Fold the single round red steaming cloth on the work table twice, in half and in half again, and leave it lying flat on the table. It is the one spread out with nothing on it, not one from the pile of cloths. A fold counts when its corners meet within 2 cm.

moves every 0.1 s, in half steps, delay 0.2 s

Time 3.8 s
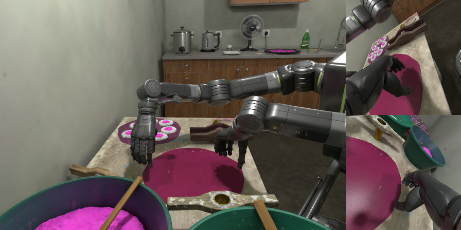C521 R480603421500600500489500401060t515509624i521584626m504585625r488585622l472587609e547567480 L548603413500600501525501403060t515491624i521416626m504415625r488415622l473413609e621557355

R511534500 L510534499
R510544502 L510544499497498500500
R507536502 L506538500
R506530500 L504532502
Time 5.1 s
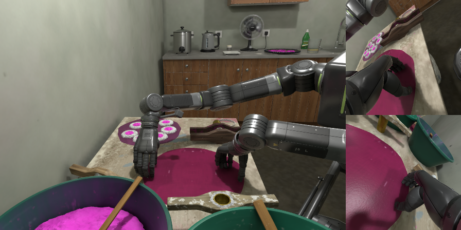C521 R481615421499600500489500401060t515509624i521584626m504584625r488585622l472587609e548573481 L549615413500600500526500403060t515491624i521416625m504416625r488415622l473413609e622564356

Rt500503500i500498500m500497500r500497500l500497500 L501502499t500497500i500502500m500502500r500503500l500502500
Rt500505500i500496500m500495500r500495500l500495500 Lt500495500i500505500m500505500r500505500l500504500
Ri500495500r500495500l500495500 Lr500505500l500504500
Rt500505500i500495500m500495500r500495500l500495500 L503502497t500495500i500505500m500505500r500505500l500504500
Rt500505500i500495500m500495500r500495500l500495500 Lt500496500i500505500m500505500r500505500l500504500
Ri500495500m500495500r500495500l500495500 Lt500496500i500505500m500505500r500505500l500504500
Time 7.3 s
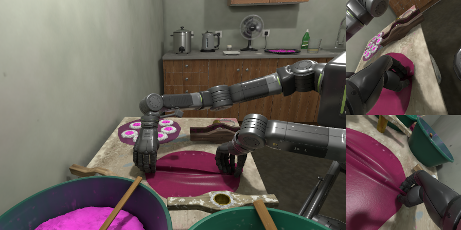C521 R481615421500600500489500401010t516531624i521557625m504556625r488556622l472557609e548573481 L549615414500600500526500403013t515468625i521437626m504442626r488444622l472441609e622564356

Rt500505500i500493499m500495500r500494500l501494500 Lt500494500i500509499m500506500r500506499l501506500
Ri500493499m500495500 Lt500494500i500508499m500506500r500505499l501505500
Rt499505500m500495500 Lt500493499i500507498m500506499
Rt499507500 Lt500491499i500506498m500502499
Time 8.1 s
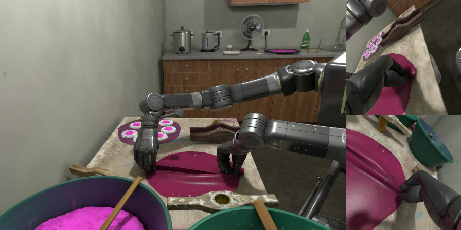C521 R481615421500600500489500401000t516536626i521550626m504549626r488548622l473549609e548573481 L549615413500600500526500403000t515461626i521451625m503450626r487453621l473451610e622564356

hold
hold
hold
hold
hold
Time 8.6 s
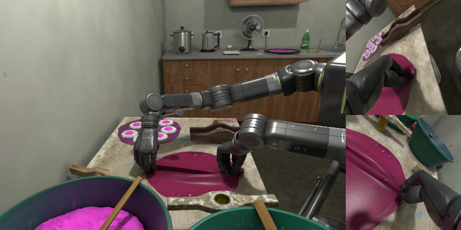C521 R481615421500600500489500401000t516537625i522551626m504549626r488547622l473549609e548573481 L549615413500600499526500403000t514458624i521451625m504452625r487453621l473451610e622564356

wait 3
L503492497t502494498i500503499m500500499r500498501l499499500
L503482497t501496499i500501500m500499500r500497500l499497500
L501470499t501505500i500493501m499491501r500492500l499492500
L503468500t501502500i500497500m500496500r500495500l500495500
L503478500t501506500i500497498m500491500r500491500l500492500
L503490500t501510500i500487500m500489499r500491500l500491500
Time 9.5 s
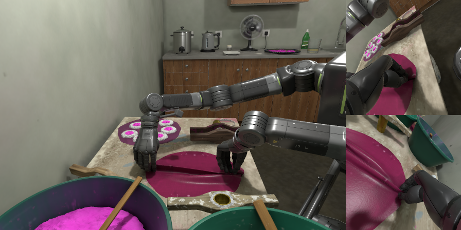C521 R481615421500600500489500401000t516537625i522551626m504549626r488547622l473549609e548573481 L549611413500600499526499403000t514460624i521449626m504447626r487448621l472446609e622562355

Lt501515500i500482500m500484500r500486500l500486500
Lt500518500i500480500m500483500r500484500l499484500
Lt500519500i500480500m500484500r500482500l500484500
Lt500517500i500482500m500484500r500487501l499481500
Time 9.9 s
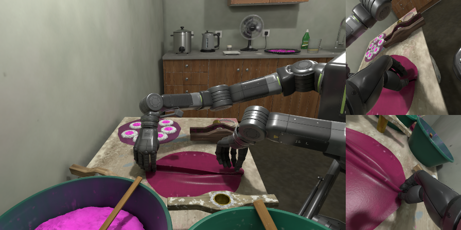C521 R481615421500600500489500401000t516537625i522551626m504549626r488547622l473549609e548573481 L549610413500600499526499403017t515469624i521439626m504436625r487438621l472436610e622561355

Lt500512500r500487500l501486499
Ll501492499
hold
Lm500499500
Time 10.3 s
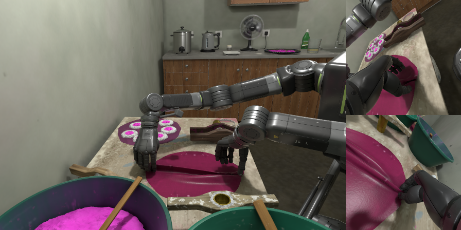C521 R481615421500600500489500401000t516537625i522551626m504549626r488547622l473549609e548573481 L549610413500600499526499403060t515491625i521415626m504416625r487417622l472413609e622561355

hold
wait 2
L495504489t500497500i500502500m500503500r500503500l500503500
L489510480t500495500i500507500m500505500r500505500l500506500
L488516478i500504500r500505500
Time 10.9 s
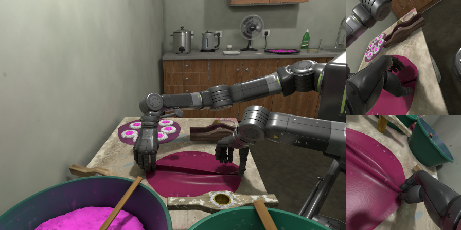C521 R481615421500600500489500401000t516537625i522551626m504549626r488547622l473549609e548573481 L549610413500600499526499403062t515492624i521415626m504415625r487415622l472412609e622561355

L491516484t500495500i500504500m500505500r500505500l500505500
L496516490t500496500i500504500m500505500r500505500l500504500
L499514496t500496500e497502508
L500512497t500499500i500501500m500501500e497500508
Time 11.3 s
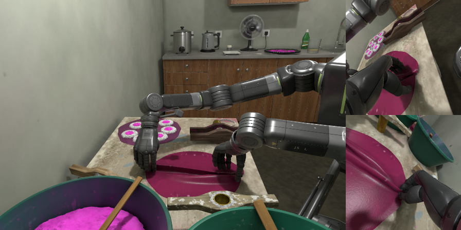C521 R481615421500600500489500401000t516537625i522551626m504549626r488547622l473549609e548573481 L546613409500600499526499403052t515487624i521420626m504421625r487420622l472419609e622563357

L501508499t500495500i500503500m500501500r500506500l500506500e496500507
L503504500t500493499i500504499m500502500
hold
Lt500504501i500495501m500494501r500493502l500494500
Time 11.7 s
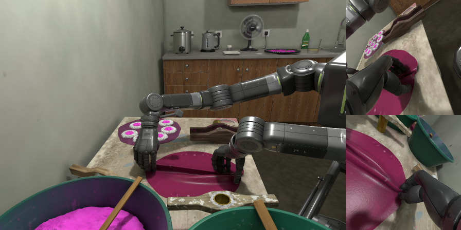C521 R481615421500600500489500401000t516537625i522551626m504549626r488547622l473549609e548572481 L546615409500600500526500403044t515483624i521424626m504424625r487426622l472424609e621563358

Lt500522502i500483502m500480502r500480502l500481498
Lt500529500i500473500m500475501r500475501l500473494
Lt500529497i501471497m500473499r500474498
Li500481496m500476497r500483498
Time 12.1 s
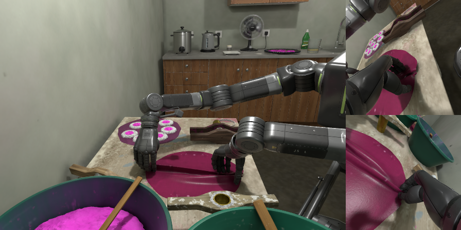C521 R481615421499600500489500401000t516537625i522551626m504549626r488547622l473549609e548573481 L546615409500600500526500403061t515492626i521416627m504415626r487415624l472414609e621563357

Lt500507498i500493498m500482497
Li500501500m500489498
hold
Lm500499500
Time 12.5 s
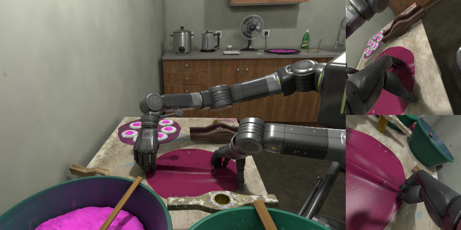C521 R481615421500600500489500401000t516537625i522551626m504549626r488547622l473549609e548573481 L546616409500600500526500403096t515513623i521393624m504386623r487394622l472398603e621563357

Lm500502501
Lm499504501
L503496500m499505501
L503488500m500507501
L503478500500502500500t500492502i500508502m500509502r500502500l500499500
L504472507500506500500t500486502i500510502m500512501r500508500l500503502
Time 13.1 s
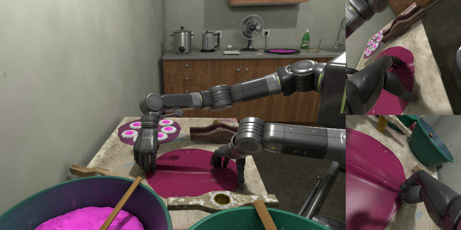C521 R481615421500600500489500401000t516537625i522551626m504549626r488547622l473549609e548573481 L546616409500600499526499403096t515513623i521394624m503388624r487394622l472398603e621563357

L508474514500512500500t500485501m500513500r500511500l500506503
L509482519500514500500t500495500i500505500m500512500r500511500l501508504
L511490517500514500500t500497500i500503500m500505500r500504500l501507503
L507496513t500499500i500503499m500505500r500504500l500501500
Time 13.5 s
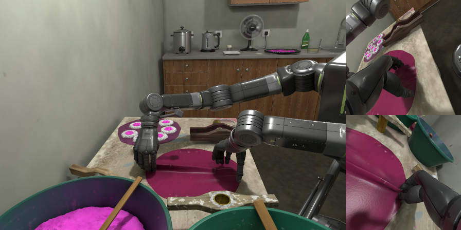C521 R481615421500600500489500401000t516537625i522551626m504549626r488547622l473549609e548573481 L547611411500600499519500402079t515498624i521405626m504405625r487404622l472403606e620561359

L505500509t500499500i500499500m500501500l500502501
Lt500495500i500501500m500502500
L503500500t500499500i500502500m500501500
Lt500496500i500504500
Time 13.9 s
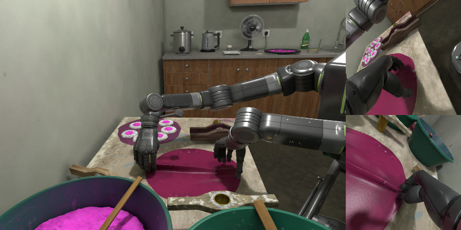C521 R481615421500600500489500401000t516537625i522551626m504549626r488547622l473549609e548573481 L548611413500600500515500401076t515498624i521406625m504408625r487408622l472406607e620561361

Lt500501500i500502500
hold
Lt500502500
L501500504t500499500r500503500l500502501
L500504514t500494500i500503500m500502500
L498510518t500499500i500501500m500501500
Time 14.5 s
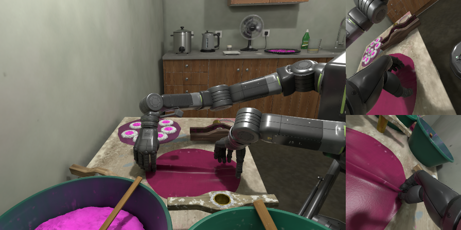C521 R481615421500600500489500401000t516537625i522551626m504549626r488547622l473549609e548573481 L548611413500600499516500401072t515496625i521409625m504409625r487408622l472407608e620561361

L498514516t500495500i500503500m500502500
L498516510t500502500i500501500
L501516504
L503512500
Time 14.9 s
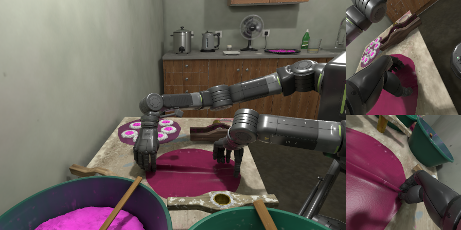C521 R481615421500600500489500401000t516537625i522551626m504549626r488547622l473549609e548573481 L547613416500600499516499401067t515492625i521412625m504411625r487411622l472409609e619562364

L503506500
L503504500i500499500
hold
Lm500500501
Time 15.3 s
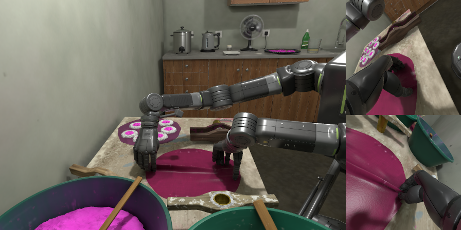C521 R481615421500600500489500401000t516537625i522551626m504549626r488547622l473549609e548573481 L547615417500600500516500401068t515495625i521412625m504411625r487411622l472409609e619563365

Lt500498500i500502500m500503501r500502500l500503501
Lt500496500i500505500m500505501r500504500l500505501
Lm500505500r500504500
Lt500496500i500505500m500505500r500505500l500503500
Lt500496500i500505500m500505500r500505500l500503499
Lm500505500r500505500
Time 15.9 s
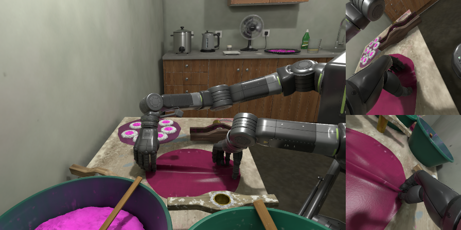C521 R481615421500600500489500401000t516537625i522551626m504549626r488547622l473549609e548573481 L547615417500600500516500401061t515492625i521416625m504415625r488415622l473414610e619564365

Lt500496500i500505500m500505500r500505500l500504500
Lt500496500i500505500m500505500r500505500l500505500
Lt500496500i500505500m500505500r500505500l500506500
Lt500496500i500505500m500505500r500505500
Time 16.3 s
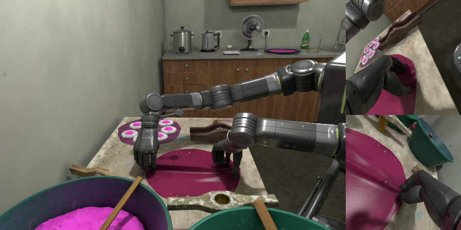C521 R481615421500600500489500401000t516537625i522551626m504549626r488547622l473549609e548573481 L547615417500600500516500401055t515489624i521419625m504420625r488421622l473418609e619564365

Lt500495500i500505500m500505500r500506500l500505500
Li500505500m500504500r500506500l500505500
Lt500495500i500505500m500504500r500506500l500505500
Lt500495500i500505500m500504500r500506500l500505500
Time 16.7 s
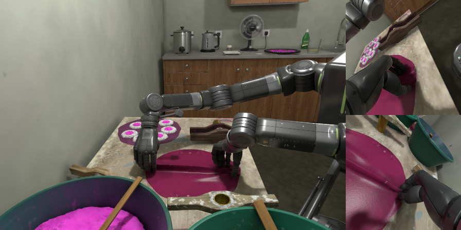C521 R481615421500600500489500401000t516537625i522551626m504549626r488547622l473549609e548573481 L547615417500600500516500401046t515485624i521423625m504425625r488428622l472425609e619564365

Lt500495500i500505500m500504500r500506500l500505500
Lt500495500i500505500m500505500r500506500l500505500
Lt500494500i500505500m500505500r500506500l500505500
Lt500494500i500505500m500505500r500506500l500505500
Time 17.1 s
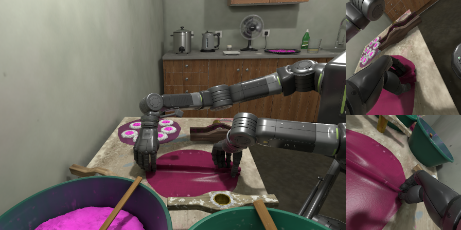C521 R481615421500600500489500401000t516537625i522551626m504549626r488547622l473549609e548573481 L547615417500600500516500401037t515481625i521427625m504430625r488435622l472431609e619564365

Lt501494500i500505500m500505500r500506500l500505500
Lt501494500i500506500m500505500r500506500l500505500
Lt501493500i500506500m500505500r500506499l500505500
Lt500493500i500506500m500505500r500506499l500505500
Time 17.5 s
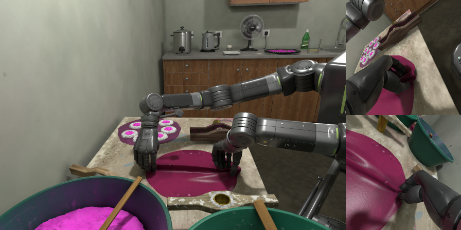C521 R481615421500600500489500401000t516537625i522551626m504549626r488547622l473549609e548573481 L547615417500600500516500401027t515475625i521432626m504436625r488442622l472437609e619563365

L503504497t500493499i500506499m500505500r500506500l500505500
Lt500493499i500506499m500505500r500505500l500505500
Lt500493499i500505500m500505500r500505500l500505500
Lm500505500l501505500
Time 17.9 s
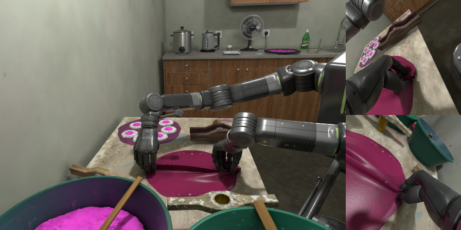C521 R481615421500600500489500401000t516537625i522551626m504549626r488547622l473549609e548573481 L547615417500600500516500401013t515469625i521440625m504443625r487450622l472444609e619563365

Lt500494500i500504500m500505500l501505500
Lt500495500i500505500m500505500
Lt500495500m500505500
Lt500494500i500505500m500505500
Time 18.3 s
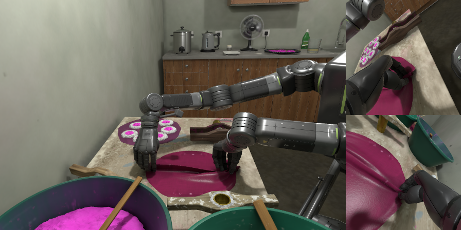C521 R481615421500600500489500401000t516537625i522551626m504549626r488547622l473549609e548573481 L547615417500600500516500401003t515463625i521444625m504448625r487453622l473450609e619563365

Lt500492500i500506500
Lt500497499i500507499m500501499
Lt500493498i500504499m500503499
Lt501488496i500507498m501505498
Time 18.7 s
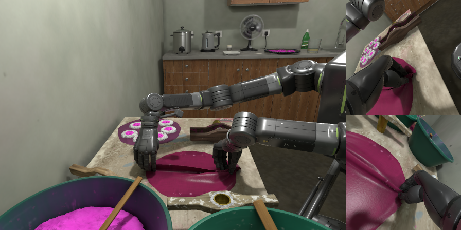C521 R481615421499600500489500401000t516537625i522551626m504549626r488547622l473549609e548573481 L547615417500600500516500401000t515463626i521446627m504451626r487453622l473451609e619563365

Lt501486496i499507497
hold
hold
hold
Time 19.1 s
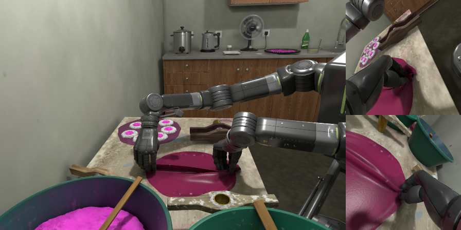C521 R481615421500600500489500401000t516537625i522551626m504549626r488547622l473549609e548573481 L547615417500600500516500401000t515463626i521447626m504451626r487453622l473451609e619563365

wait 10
R503494500 L504494496
R503482500 L506484494500498500500
R503468497 L504470493500496500500
R503456494497500503500 L506458489500496500500i500507498
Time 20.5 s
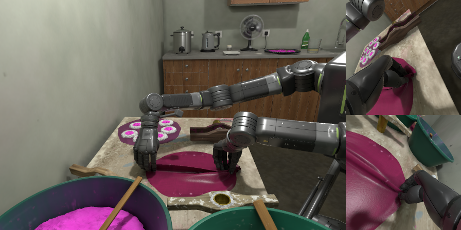C521 R481615421500600500489500401000t516537625i522551626m504549626r488547622l473549609e548572481 L547615417500600499516499401000t515462626i521447626m504451627r487453622l473451609e619563364

R503450492496500504500 L506452483500496500500e502470484
R502446487496500504500 L506448478500494500500
R501442477496500504500 L504442469500494500500
R499438467494498506500 L504438463501494499500e506456478
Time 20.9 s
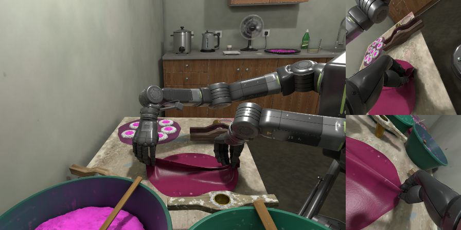C521 R480605419498600498489498401000t516537625i522551626m504549626r488547622l473549609e547569482 L547605413500600499519499402000t516461626i521448626m504451627r487453622l473451609e620557359

R498436460493498510500 L503436453500496500500e509452478
R498436455493500510500 L503436448500496500500e510458479
R499436449493500510500 L502438443500496500500
R500440445493500510500 L500440439500496500500
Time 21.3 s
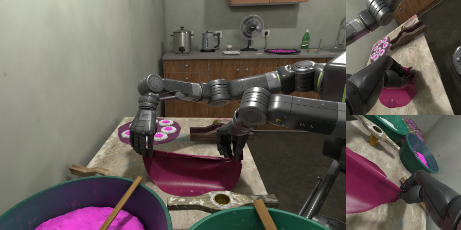C521 R479594413493600494490494401000t516537625i522551626m504549626r488547622l473549609e546566479 L547594406500600499522499403000t516461626i521448626m504451627r487453622l473451609e621551354

R500442439493500510500 L500442436
R499448441493502510500 L500448436e503466497
R499452441494500508500 L499452438500498500500e503462503
R499458443496500507500 L499456441
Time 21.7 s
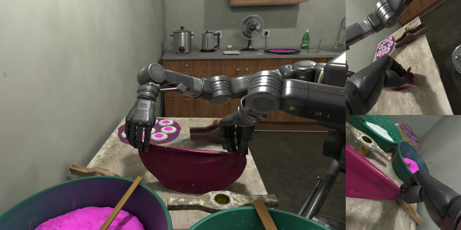C521 R478581399486598489490487401000t516537625i522551626m504549626r488547622l473549609e545560469 L546581392500600500524500403000t516462626i521448626m504451627r487453622l473451609e624542350

R499458446496500507500 L500460445
R501468455496500507500 L503470453
R501478472 L502480473
hold
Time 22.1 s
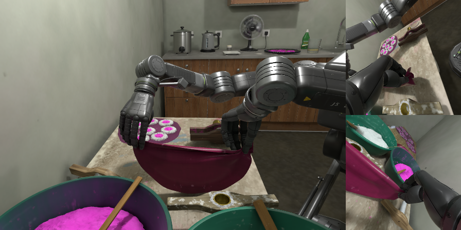C521 R477574389482597486491484402000t516537625i522551626m504549626r488547622l473549609e545556462 L545574381500600500525500403000t516462626i521448626m504451627r487453622l473451609e624538350

hold
L506498500
hold
hold
